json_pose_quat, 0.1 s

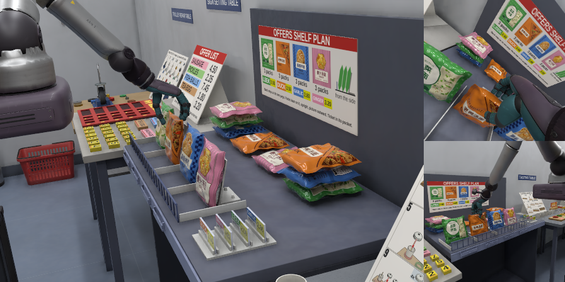R 448 328 137, 8 -1 -100, 100 2 8, 43, tips 15 18 124, 21 76 125, 4 76 125, -12 76 121, -28 78 110. Base. Camera 125 -1167 527, 27 92 -30, 95 -31 -8
{"arm": {"position": [0.448, 0.328, 0.137], "rotation": [0.030, 0.699, 0.714, 0.025], "gripper": 0.043, "thumb": [0.015, 0.018, 0.124], "index": [0.021, 0.076, 0.125], "middle": [0.004, 0.076, 0.125], "ring": [-0.012, 0.076, 0.121], "little": [-0.028, 0.078, 0.110]}, "base": [0.000, 0.000, 0.000]}

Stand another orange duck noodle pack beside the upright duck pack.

{"arm": {"position": [0.452, 0.328, 0.168], "gripper": 0.042, "index": [0.021, 0.075, 0.125]}}
